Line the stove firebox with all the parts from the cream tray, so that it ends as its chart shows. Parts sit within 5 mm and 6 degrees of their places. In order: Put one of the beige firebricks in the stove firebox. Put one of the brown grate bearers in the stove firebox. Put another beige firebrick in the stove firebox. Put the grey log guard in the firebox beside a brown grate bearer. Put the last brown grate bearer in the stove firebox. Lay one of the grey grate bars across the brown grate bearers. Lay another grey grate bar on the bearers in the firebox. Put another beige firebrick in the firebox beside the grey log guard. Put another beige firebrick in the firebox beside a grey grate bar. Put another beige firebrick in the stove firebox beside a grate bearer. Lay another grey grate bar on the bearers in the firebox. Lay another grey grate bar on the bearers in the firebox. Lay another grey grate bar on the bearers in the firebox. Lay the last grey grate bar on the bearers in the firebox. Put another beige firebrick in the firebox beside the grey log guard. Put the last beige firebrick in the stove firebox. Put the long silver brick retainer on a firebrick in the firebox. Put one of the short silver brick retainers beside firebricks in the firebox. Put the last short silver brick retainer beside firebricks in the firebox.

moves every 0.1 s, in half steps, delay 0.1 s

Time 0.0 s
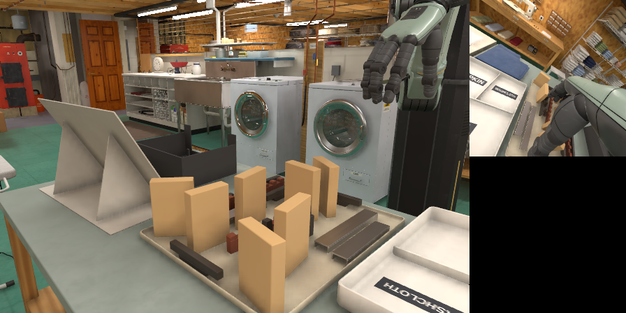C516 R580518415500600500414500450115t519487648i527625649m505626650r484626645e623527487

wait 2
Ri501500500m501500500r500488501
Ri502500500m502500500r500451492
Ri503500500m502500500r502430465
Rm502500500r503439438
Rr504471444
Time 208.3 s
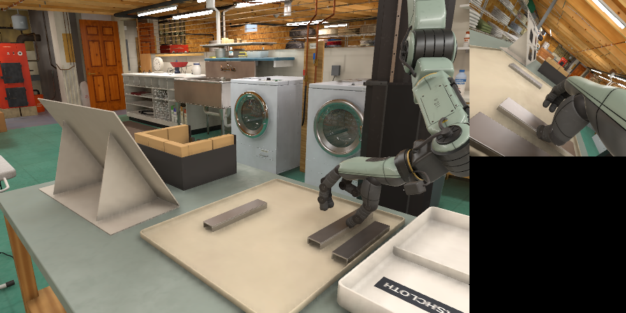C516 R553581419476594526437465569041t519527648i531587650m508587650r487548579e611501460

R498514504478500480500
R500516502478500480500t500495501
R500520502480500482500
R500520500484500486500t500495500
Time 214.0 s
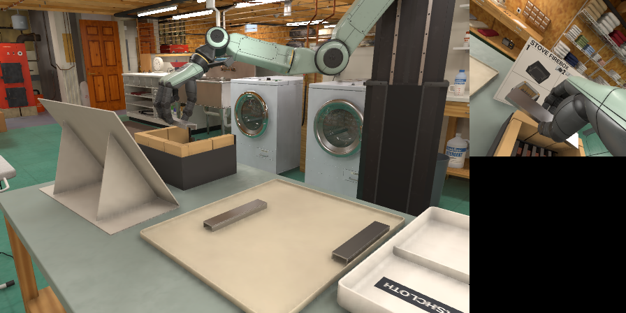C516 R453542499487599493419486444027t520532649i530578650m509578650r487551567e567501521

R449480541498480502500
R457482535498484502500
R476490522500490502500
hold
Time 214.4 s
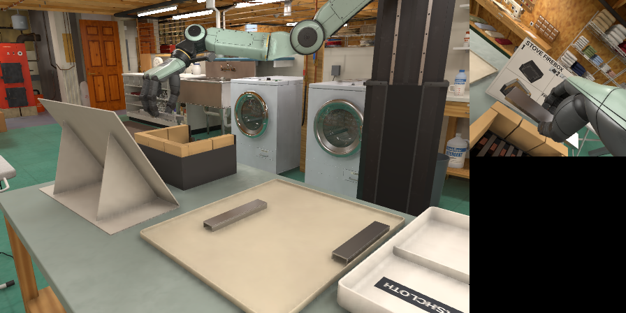C516 R441538508487599490429484431027t520532649i530578650m509578650r487551567e552487529

hold
hold
hold
hold
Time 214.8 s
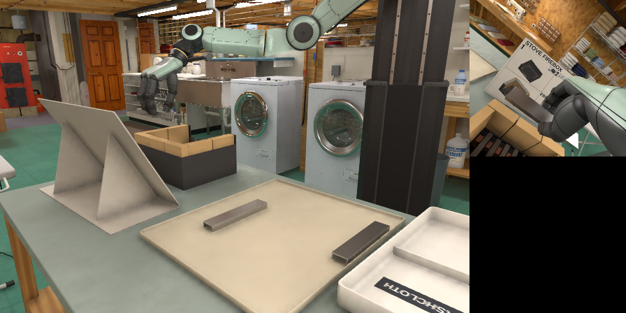C516 R440538509487599490430484430027t519532649i530578650m509578650r487551567e551485529

R500498502
hold
R502496502
hold
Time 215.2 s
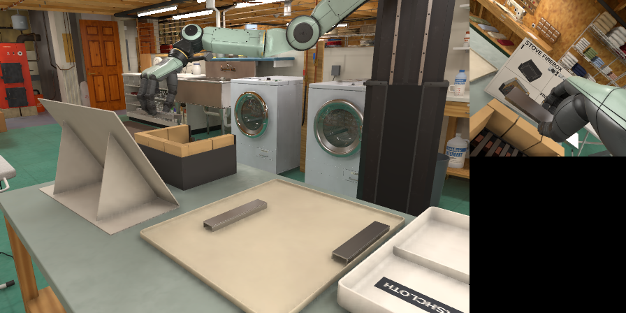C516 R440538509487599490430484430027t519532649i530578650m509578650r487551567e551485529

hold
hold
R500502500
R500514500e500516500
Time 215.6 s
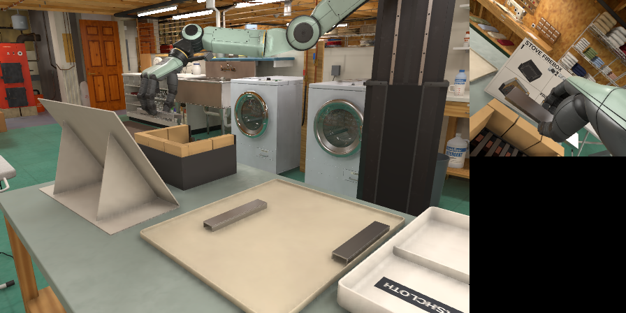C516 R440538509487599490430484431027t519532649i530578650m509578650r487551567e551485529

R502530500e500534500
R502542500e500542500
R500544500e500540500
R500540500e500540500
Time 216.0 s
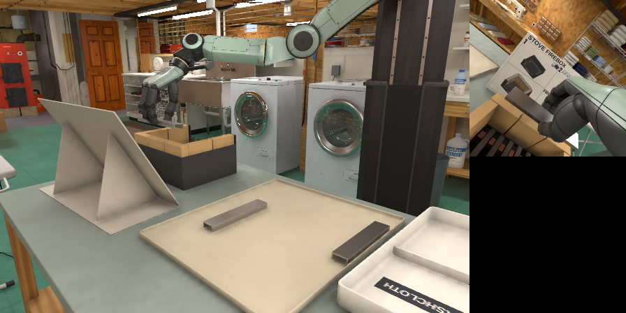C516 R440546509487599490430484430027t519532649i530578650m509578650r487551567e551491529

R502528500e500540500
R502510500e500524500
Re500508500
hold
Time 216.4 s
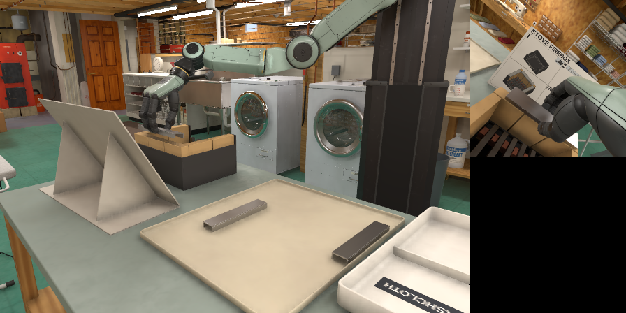C516 R440551509487599490430483431027t519532649i530578650m509578650r487551567e551499529

hold
hold
R502516498498500502500
R502528496496500506500
R498520494
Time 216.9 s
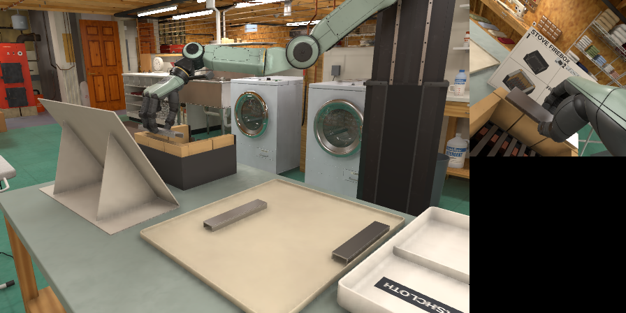C516 R440553509486598489430483431027t519532649i530578650m509578650r487551567e551499529

R494506492502500500500
R492504492510500490500
R492508492516500482500
R494510492516500482500
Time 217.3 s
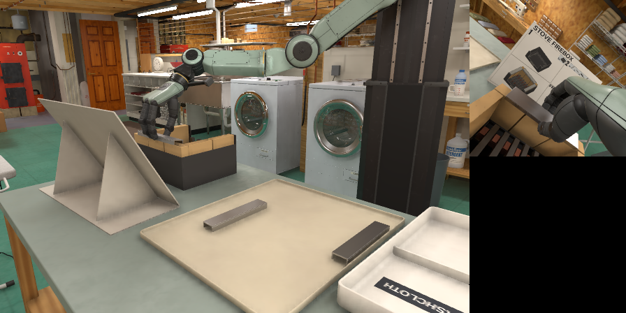C516 R439557508488599492430485430027t520532649i530578650m509578650r487551567e549497528

R496510496514500486500
R498506498
hold
R502500500502500500500
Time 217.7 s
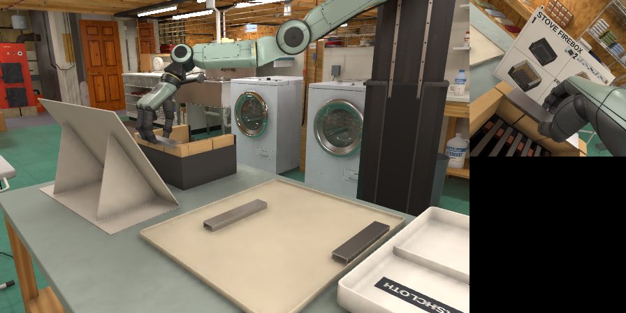C516 R439559507498600501429499430027t519532649i530578650m509578650r487551567e542488526

hold
R500500500500500500500
R502502500t502525493i499489497m499487495
R502500500t501509498i500496499m500496498
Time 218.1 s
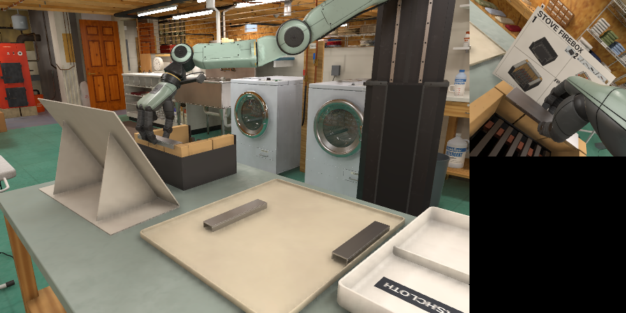C516 R439559507498600502429500430027t519532649i530578650m509578650r487551567e543488526

Rt500499500i500501500m500501500
R502498502
Rt500499500i500501500
R502498502m500501500
